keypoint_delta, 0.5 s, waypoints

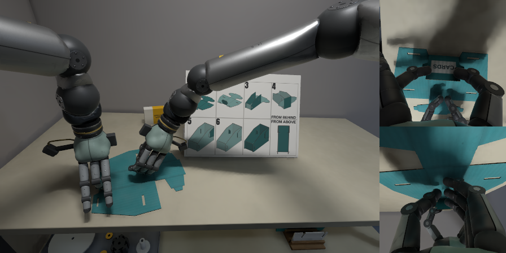R -130 377 385, -53 82 -20, 35 0 -94, 3, tips 0 -11 145, 23 9 147, 0 10 147, -23 10 147. L -222 379 341, 0 100 0, -34 0 94, 37, tips 0 28 129, 23 -102 130, 0 -27 130, -23 -103 129. Base. Camera 409, 3 52 86, 100 -6 0

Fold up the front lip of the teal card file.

R501507500501499495498499503t500500500i500506503m500500500r500500500 L512507505501499496498499504t500500501i500498498m500501500r500500500 B500500500
